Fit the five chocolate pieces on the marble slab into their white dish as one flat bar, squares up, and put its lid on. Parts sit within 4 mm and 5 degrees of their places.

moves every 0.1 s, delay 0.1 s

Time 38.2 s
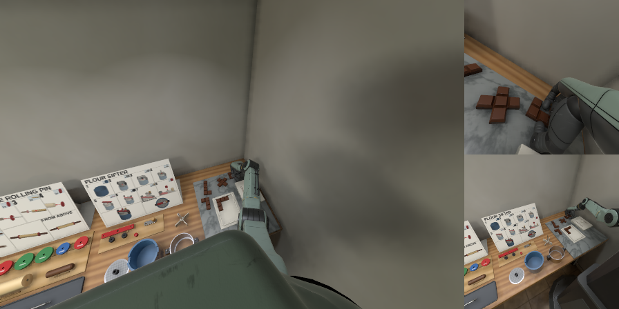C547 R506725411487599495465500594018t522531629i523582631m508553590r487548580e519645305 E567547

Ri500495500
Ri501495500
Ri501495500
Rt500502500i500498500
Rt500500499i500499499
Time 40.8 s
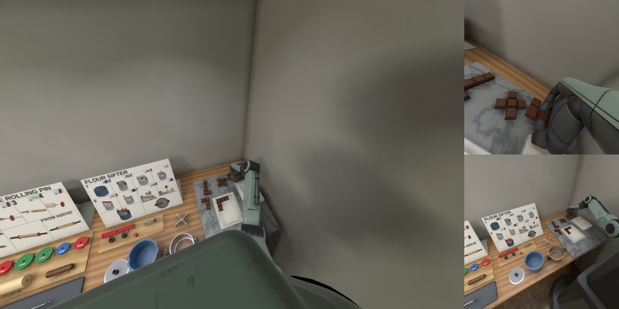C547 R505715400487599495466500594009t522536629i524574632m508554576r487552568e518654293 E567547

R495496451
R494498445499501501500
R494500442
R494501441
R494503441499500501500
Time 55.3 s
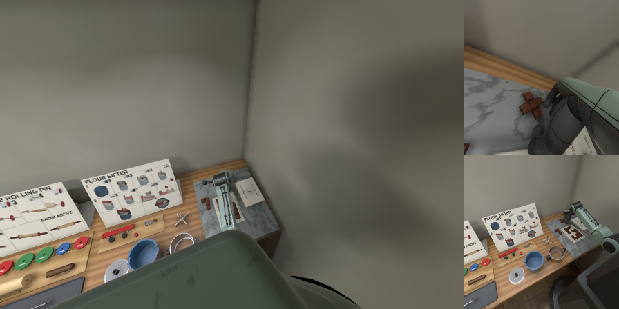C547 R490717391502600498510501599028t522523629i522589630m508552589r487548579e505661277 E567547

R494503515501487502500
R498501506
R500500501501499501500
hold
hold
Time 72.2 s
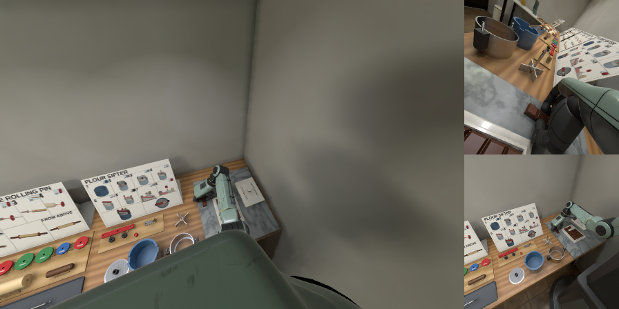C547 R459724366500600500402500479009t522535629i524574631m508552582r487548573e502652295 E567547

R500493500
R500488500m500500496r500501497
R500486499
R500485500m500501498r500501498
R500489500
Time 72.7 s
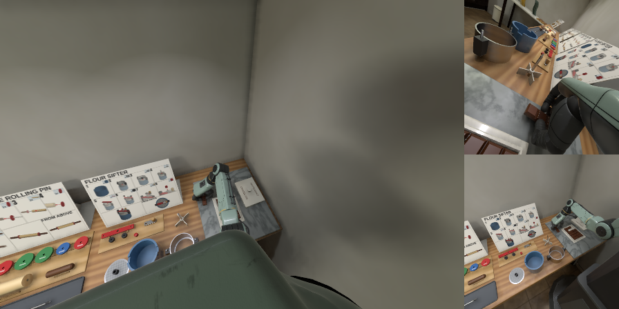C547 R459719366500600500402500479009t522535629i524574631m508552577r487550569e503653294 E567547

Rm500502499r500502498
hold
hold
R501499500500501500500
R505496499500506500500
R511494499500512500500
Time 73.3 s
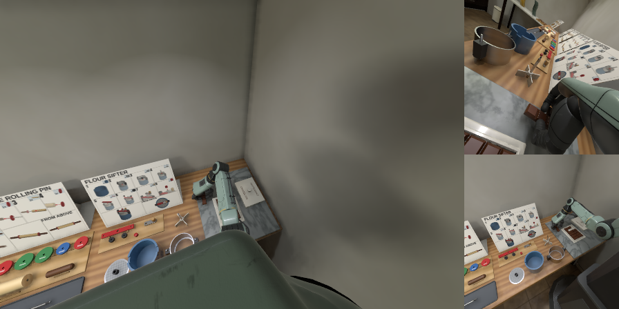C547 R459717366500600500402500479010t522535629i524574631m508554576r487552567e503653293 E567547

R520492498500521500500
R526492498500529500500
R529494497500532500500
R529496497500533500500
R528499497499533500500
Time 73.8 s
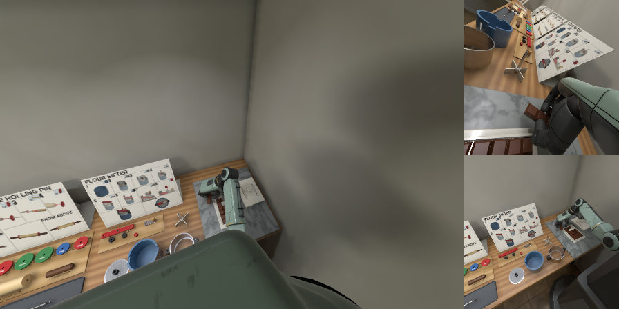C547 R470713365500600499403500523010t522535629i524574631m508555576r487552567e509661278 E567547

R528501497499532499500
R529503498500532499500
R529505498500532499500
R529507497500532500500
R528508498500531499500
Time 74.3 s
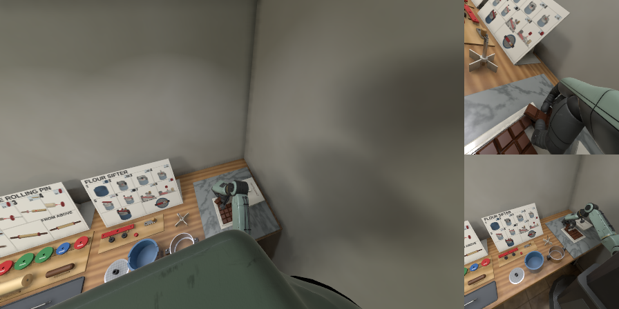C547 R486714364499600498435501576010t522535629i524574631m508555576r487552567e512666260 E567547

R521508498500524499500
R512506499501515499500
R506504500500507499500
R502501500500502499500
hold
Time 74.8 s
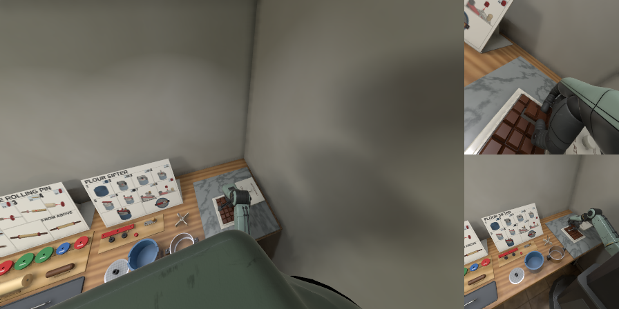C547 R496717363498600498468501595010t522535629i524574631m508555576r487552567e512668251 E567547

hold
R499502500
R499504500
R500504500500500501500
R501504500
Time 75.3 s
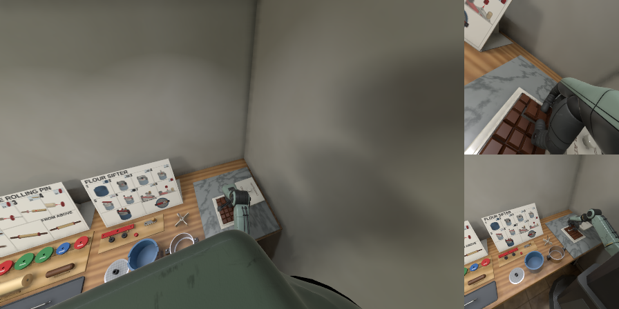C547 R496718363499600498468502595010t522535629i524574631m508555576r487552567e512668251 E567547

R500504500
R500504500
R500503499
hold
R500502500
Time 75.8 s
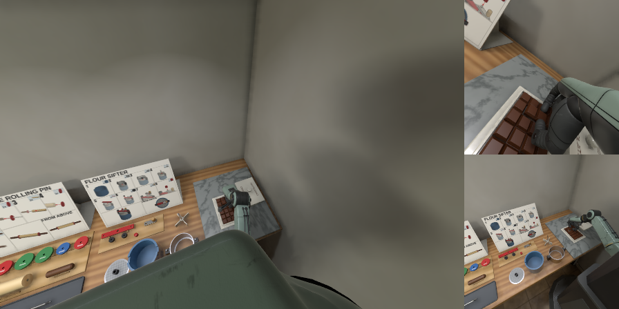C547 R496720363498600498468501595010t522535629i524574631m508555576r487552567e512668251 E567547

hold
hold
Rt500504497i501495498
R500502500t500501499i500498499
Rt500499500i500501500
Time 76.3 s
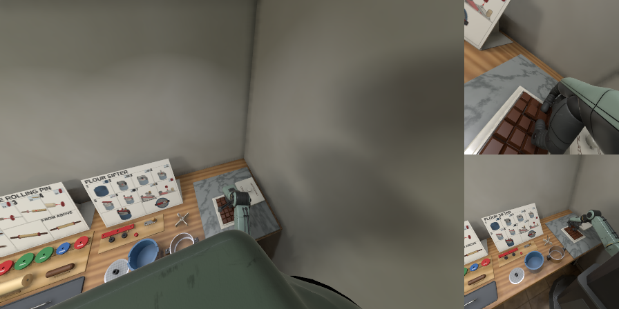C547 R496720363498600498468501595010t522535630i524573631m508555576r487552567e512668251 E567547

R500501500
R500500500t500499500
R500499500t500498500i500502500
R500495500t500496500i499505500
R500490500t500494500i499509500m500499504r500498504
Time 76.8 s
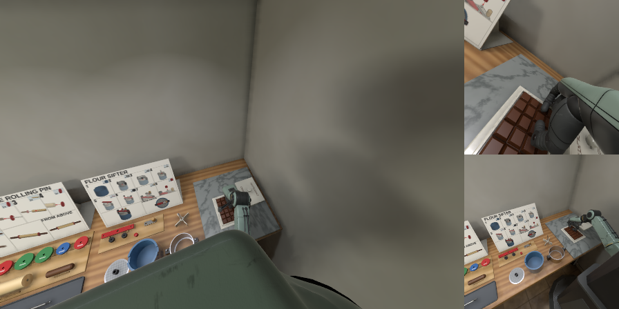C547 R496720363498600498468501595013t522533629i524575631m508555576r487552567e512668251 E567547

R500485500t500496500i499507500m500498508r500497507
R500481500t500500499m500498509r500497508
R500482500m500499508r500499507
R500486500m500500505r500500505
R500492500m500500503r500500503
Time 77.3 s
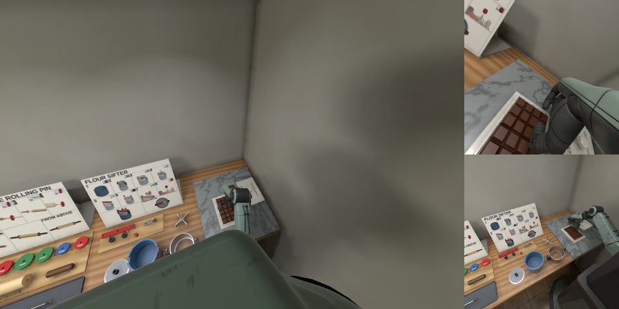C547 R496711363498600498468501595019t522530629i523583631m508552587r487548577e512667252 E567547

Rm500500502r500500502
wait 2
Rt500500501i500501502m500500501
Rt501493510i500510512m499502514
Rt501479519i501526519m499513537
Rt501467518i505535515m499546554
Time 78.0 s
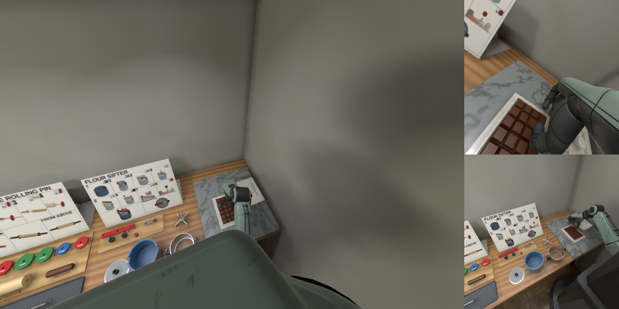C547 R496710363498600498468501595022t522528632i522586636m507552594r487548579e512667252 E567547

Rt500468508i507525505m501562543
Rt497480500i504510499m501550519
Rt496490498i504505499m501529502
Rm501515500
hold
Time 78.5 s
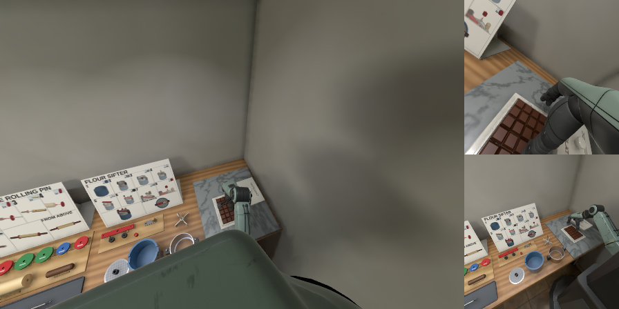C547 R496710363498600498468501595110t521489648i529618651m508617650r487548579e512667252 E567547

hold
hold
R509495504500502500500t500503501i500497500m500496499
R521491510500504500500t500506501i500493500m500493499
R535490517501507499500t500509501i500491500m500491500
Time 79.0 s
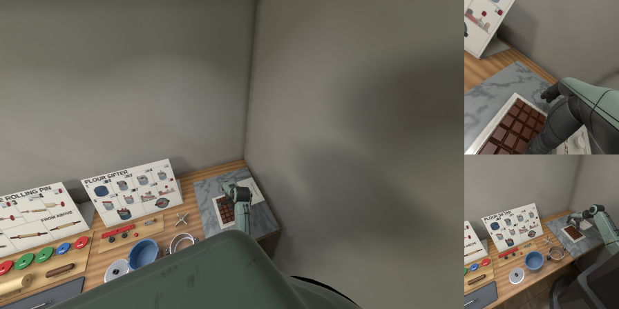C547 R497709363498600498469501595115t519488648i531622650m508625650r487548579e512667253 E567547

R547491522501509499500t500510500i500493498m500490500
R553493526501510499500t500510500i500493499m500489500
R552498525500510498500t500511500i500492500m500489500
R540501518500508498500t500511500i500490500m500490500
R525502511501505499500t500511500i500490500m500490500
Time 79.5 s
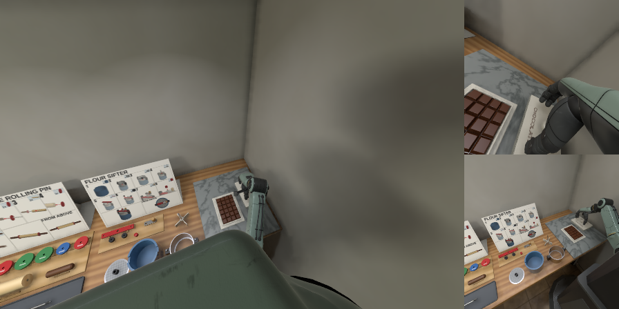C547 R522706375499600499485501599085t519503649i530608650m508608650r487548580e516665264 E567547

R511501505501503499500t500511500i500490500m500489500
R503500501t500510500i500490500m500489500
Rt500510500i500490500m500490500
Rt500507500i500495500m500495500
Rt500502500i500497500m500497500
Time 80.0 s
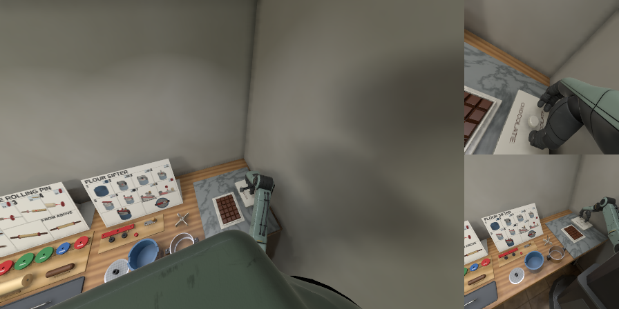C547 R529706378500600500490500600052t519520649i530591650m508591650r487548580e518665266 E567547

Rt500498500m500499500
R500501500t500502500i500497500m500497500r500500499
R500507500t500502500i500499500m500499500r500500501
R500514500t500504500i500498500m500499500r500500499
R500517500t500501500i500501500m500501500r500500501
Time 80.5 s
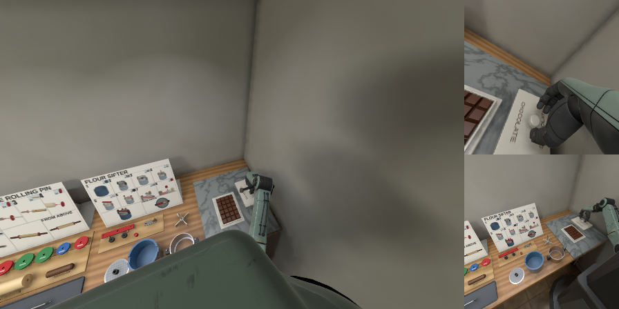C547 R529708378500600500490500600044t519524649i530587650m508587650r487548580e518665266 E567547

R500516500
R500511500
R500506499
R500503499
R500501500
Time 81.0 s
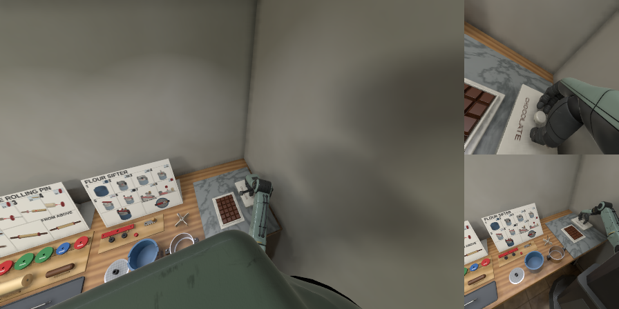C547 R529715378500600500490500600044t519525649i530588650m508588650r487548580e518665265 E567547

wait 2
Rt500502500i500498500m500499500
Rt500505500i500495500m500495500
Rt500505500
Rt500505500i500495500m500495500
Rt500504500i500495500m500495500
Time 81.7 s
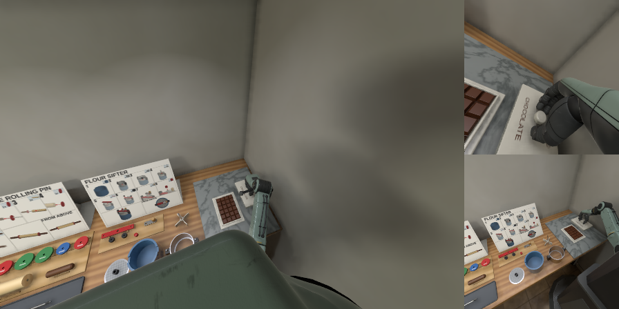C547 R529715378500600500490500600036t520529649i530584650m508584650r487548580e518665265 E567547

Rt500504500i500495500m500495500
Rt500505500i500495500m500495500
Rt500505500i500495500m500495500
Rt500505500i500498500m500495500
Rt500501500m500499500
